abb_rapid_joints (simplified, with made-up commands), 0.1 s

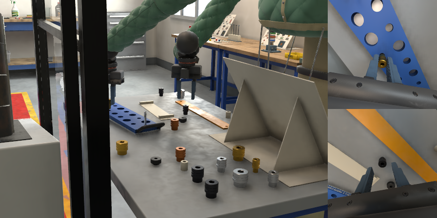R joints 24 33 -57 121 39 -103 12, 522 -76 76, 0 0 -100, -79 61 0, 43. L joints 81 1 -119 68 -88 60 -59, 805 -172 58, 0 0 -100, -80 61 0, 19. Torso joints 896. Base. Camera 1263 1331 462, -40 -88 -27, -91 41 1
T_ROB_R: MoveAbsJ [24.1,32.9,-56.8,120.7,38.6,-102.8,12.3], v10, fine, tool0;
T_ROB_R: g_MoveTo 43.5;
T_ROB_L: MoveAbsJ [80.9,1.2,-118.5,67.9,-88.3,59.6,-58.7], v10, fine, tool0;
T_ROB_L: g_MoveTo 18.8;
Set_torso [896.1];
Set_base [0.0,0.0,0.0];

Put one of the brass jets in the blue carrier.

T_ROB_L: MoveAbsJ [80.7,1.0,-118.5,67.6,-88.3,59.5,-58.8], v20, fine, tool0;
T_ROB_L: g_MoveTo 10.9;
Set_base [0.0,-0.1,0.0];
